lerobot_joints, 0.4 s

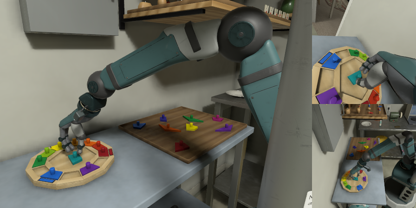R joints -54 19 97 28 0, 392 488 55, -1 -1 -100, 59 81 -1, 24, tips 15 27 124, 24 66 125, 7 66 126. Torso joints 395. Base. Camera -216 356 367, 94 -20 -28, -20 -98 1
{"j1.pos": -54.3, "j2.pos": 18.7, "j3.pos": 97.5, "j4.pos": 27.7, "j5.pos": 0.1, "grip.pos": 25, "thumb_x.pos": 15.0, "thumb_y.pos": 27.1, "thumb_z.pos": 124.3, "index_x.pos": 23.5, "index_y.pos": 65.8, "index_z.pos": 125.4, "middle_x.pos": 6.6, "middle_y.pos": 66.1, "middle_z.pos": 125.6, "t1.pos": 394.8, "forward.pos": 0.0, "left.pos": 0.0, "turn_left.pos": 0.0}

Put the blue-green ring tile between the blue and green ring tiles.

{"j1.pos": -54.2, "j2.pos": 19.5, "j3.pos": 98.9, "j4.pos": 25.5, "j5.pos": 0.1, "grip.pos": 25, "thumb_x.pos": 14.6, "thumb_y.pos": 26.6, "thumb_z.pos": 124.3, "index_x.pos": 23.8, "index_y.pos": 66.1, "index_z.pos": 124.6, "middle_x.pos": 6.6, "middle_y.pos": 66.1, "middle_z.pos": 125.6, "t1.pos": 394.8, "forward.pos": 0.0, "left.pos": 0.0, "turn_left.pos": 0.0}
